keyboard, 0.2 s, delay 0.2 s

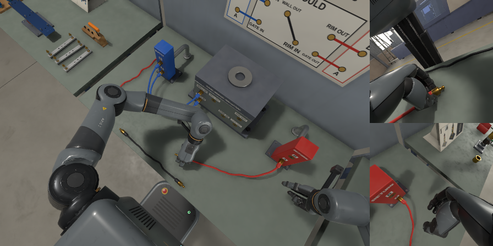R 370 675 5, -38 84 39, 71 54 -46, 31, tips 17 23 123, 26 71 125, 6 71 125, -13 40 66. L -14 853 145, -14 99 -3, 37 8 93, 11, tips 16 -34 123, 25 -61 125, 6 -61 124, -13 -41 62. Base. Camera 871, 0 94 34, 100 0 0

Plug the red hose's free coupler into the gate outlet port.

L> d6 r23 w2 i1 e3 l1 x11 ring 0 -1 -2
